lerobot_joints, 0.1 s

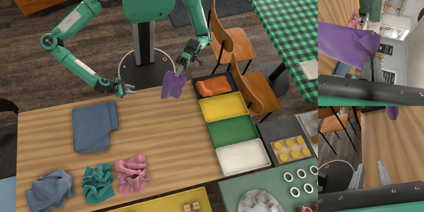R joints 55 62 -76 103 -55 49 -76, 529 -200 88, 1 82 -57, 100 -1 0, 30. L joints 22 21 -25 125 34 -52 -88, 592 48 264, 72 -67 -18, 13 -12 98, 3. Torso joints 655. Base. Camera 1188 -243 1293, -39 13 -91, 25 97 3
{"right_j1.pos": 54.7, "right_j2.pos": 61.6, "right_j3.pos": -75.8, "right_j4.pos": 102.7, "right_j5.pos": -55.4, "right_j6.pos": 48.6, "right_j7.pos": -75.5, "right_grip.pos": 27, "left_j1.pos": 21.6, "left_j2.pos": 20.6, "left_j3.pos": -25.3, "left_j4.pos": 125.4, "left_j5.pos": 34.2, "left_j6.pos": -51.7, "left_j7.pos": -87.6, "left_grip.pos": 3, "t1.pos": 654.8, "forward.pos": 0.0, "left.pos": 0.0, "turn_left.pos": 0.0}

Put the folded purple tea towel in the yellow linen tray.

{"right_j1.pos": 54.6, "right_j2.pos": 61.6, "right_j3.pos": -75.8, "right_j4.pos": 102.6, "right_j5.pos": -55.4, "right_j6.pos": 48.6, "right_j7.pos": -75.6, "right_grip.pos": 27, "left_j1.pos": 24.8, "left_j2.pos": 25.4, "left_j3.pos": -26.0, "left_j4.pos": 122.7, "left_j5.pos": 47.0, "left_j6.pos": -48.9, "left_j7.pos": -94.1, "left_grip.pos": 3, "t1.pos": 655.5, "forward.pos": 0.1, "left.pos": 0.0, "turn_left.pos": 0.0}
